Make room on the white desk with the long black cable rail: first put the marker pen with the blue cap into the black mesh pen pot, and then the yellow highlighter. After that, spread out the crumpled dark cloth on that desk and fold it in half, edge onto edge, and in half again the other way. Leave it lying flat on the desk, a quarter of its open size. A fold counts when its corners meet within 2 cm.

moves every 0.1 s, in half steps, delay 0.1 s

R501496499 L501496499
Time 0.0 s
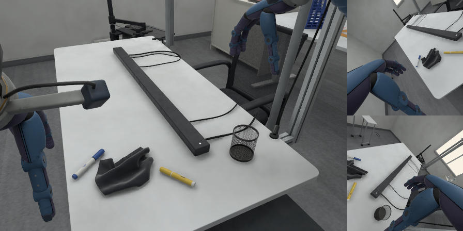C535 R548552381500600500457500590116t515473639i523611642m506611642r489611637e662566351 L455563304500600500543500410116t515527639i523389642m506389642r490388637e390560198

hold
Lr500512501
Lr499551491
Li501500500r500571464
Lr502557437
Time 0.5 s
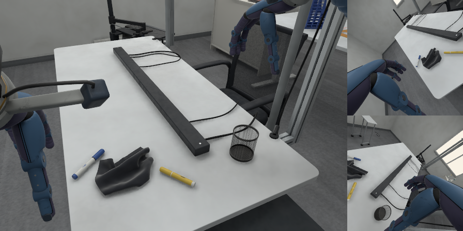C535 R548552381500600500457500590116t515473639i523611642m506611642r489611637e662566351 L455563304500600500543500410116t515527639i523389642m506389642r489444624e390560198

Lr502525448
hold
Lr501500493
hold
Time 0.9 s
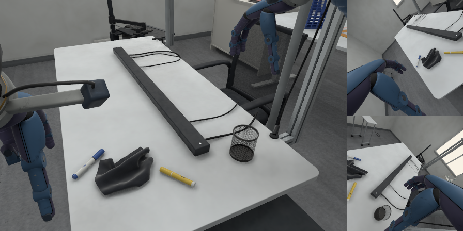C535 R548552381500600500457500590116t515473639i523611642m506611642r489611637e662566351 L455563304500600500543500410116t515527639i524389642m506389642r491469571e390560198

hold
Rr500488501
Rr499450491
Ri501500500r500429464
Rr502442437
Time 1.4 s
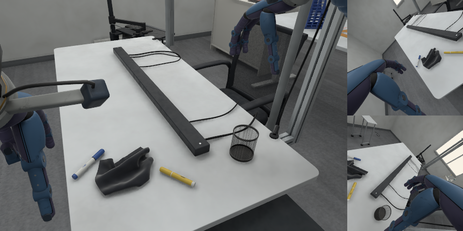C535 R548552381500600500457500590116t515473639i523611642m506611642r489572633e662566351 L455563304500600500543500410116t515527639i524389642m506389642r492469571e390560198

Rr502475448
hold
Rr501500493
hold
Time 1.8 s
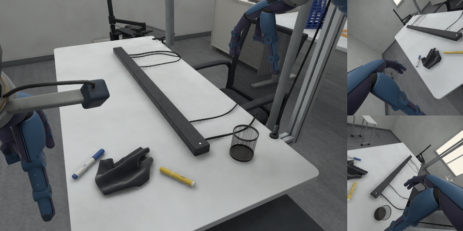C535 R548552381500600500457500590116t515473639i524611642m506611642r491531572e662566351 L455563304500600500543500410116t515527639i524389642m506389642r492469571e390560198

L500502503t500496501i500504500m500504500
R503494497e504490499 L497508511500498500500t500493502i500507500m500507500
R503490497e506480497 L491520525501494499500t500491502i500509500m500510500
R501486499e510476496 L485532539501490499500t500490502i500510500m500510500
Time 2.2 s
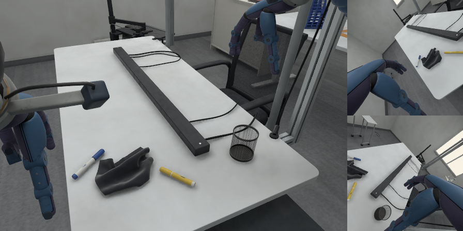C535 R548552381500600500457500590116t515473639i524611642m506611642r492531571e663564351 L454565306500600500544500410112t515522640i524395642m506395642r492469571e390561199

R501482499e506480497 L480544555503488497500t500491503i500510500m500510500
R503480500 L476554567503486497500t500490501i500510500m500510500
R501478499 L473560573503486497500t500489500i500510500m500510500
R501476499 L470562576503484497500t500490498i500511500m500511500
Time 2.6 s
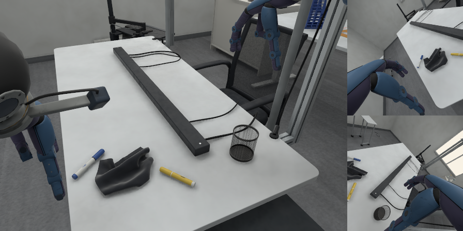C535 R548549381500600500457500590116t515473639i524611642m506611642r492531571e664559350 L449575318503600501552499415084t515508644i524409642m506409642r492469571e391567205

R503478497 L470562576504484496500i500511500m500511500e510530537
R503478497 L471562574506484497500t500494498i500510500m500511500
R502478496 L471562574504484499500t500494499i500510500m500510500
R500482497 L470564576504484499500t500494501i500505500m500505500
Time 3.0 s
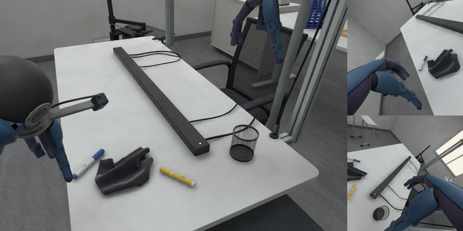C535 R549544381500600500457500590116t515473639i524611642m506611642r492531571e663557350 L442591337505600503563500422060t515500643i524424642m506425642r492469571e394573213

R501484499 L470562578506484497500t500493501i500505500m500504500e520530550
R501486499 L470562576504484496500e520528547
R503486497 L470560576503484497500t500496500i500502500e523530550
R500488497 L470562576504484499500t500496500e525534553
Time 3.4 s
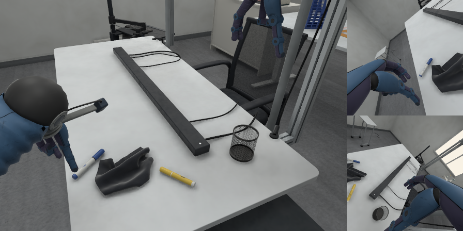C535 R548542381500600500457500590116t515473639i524611642m506611642r492531571e662556350 L436603351507600506570499429049t515493644i524429642m506429642r492469571e397578223

R501490499 L471562574506482497500t500499500e527534552
R500490497e501490499 L471564571506482497500t500495501i500503499m500503499r500500498e528534550
R502488496e507482496 L477562563506482497500t499498500i499500500m501500500r500500499e528532547
R502490496e507484496 L482564548506480497500i500499500
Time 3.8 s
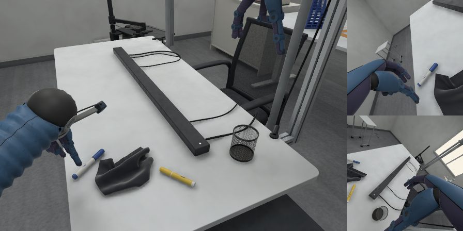C535 R548541381500600500457500590116t515473639i524611642m506611642r492531571e663553350 L430617367509599509578499438043t515488644i524431642m506430642r492468570e403584233

R503492497e503488497 L486562532504478496500r500500501
R501494499 L492554518504480496500
L497540506504484499500
L499528499504488499500
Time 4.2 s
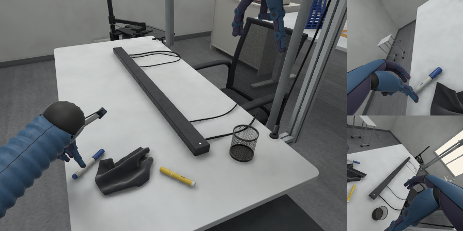C535 R549540381500600500457500590116t515473639i524611642m506611642r492531571e664551349 L427630374510599513587497450044t515488644i524429642m507429642r492468570e406590236

L501512499501492499500
hold
hold
L499496499
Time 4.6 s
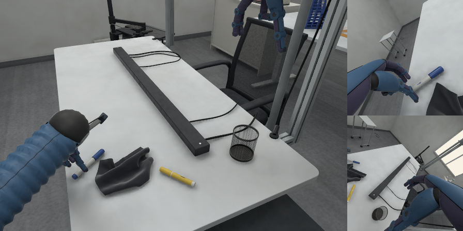C535 R549540381500600500457500590116t515473639i524611642m506611642r492531571e664551349 L427633374510598514589497454044t515488644i524429642m507429642r492468570e406591236

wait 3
R502494496 L502494496
R500492494 L502492496
hold
hold
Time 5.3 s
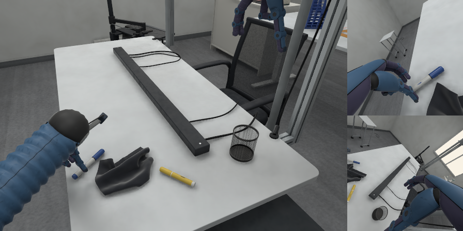C535 R549539380500600500457500590116t515473639i524611642m506611642r492531571e664551349 L427633374510598514589497454044t515488644i524429642m507429642r492468570e406591236

hold
L500502500
L497506500
L497512500
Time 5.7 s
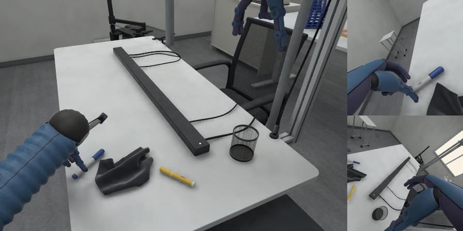C535 R549539381500600500457500590116t515473639i524611642m506611642r492531571e664551349 L427634374510599514589497454044t515488644i524429642m507429642r492468570e406592236

L497518500
L497522500
L497524500
L497522500
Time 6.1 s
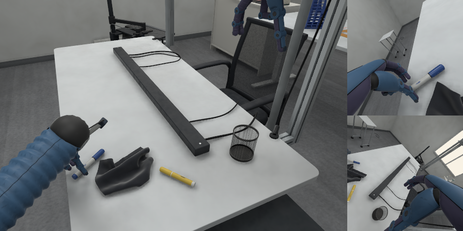C535 R549539380500600500457500590116t515473639i524611642m506611642r492531571e664551349 L426639374510599514589497454044t515488644i524429642m507429642r492468570e407594236

L499516499
L499508499
L501502499
L501502499m499500501
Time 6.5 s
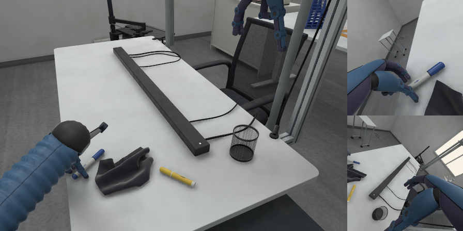C535 R549539380500600500457500590116t515473639i524611642m506611642r492531571e664551349 L426641375510598514589498454044t515488644i524429642m506429641r492468570e407596236

hold
Lm499500501
L500502497
Lm500499501
Lt500496500i500503500m500502501
Lt500495500i500505500m500504501
Lt500495500
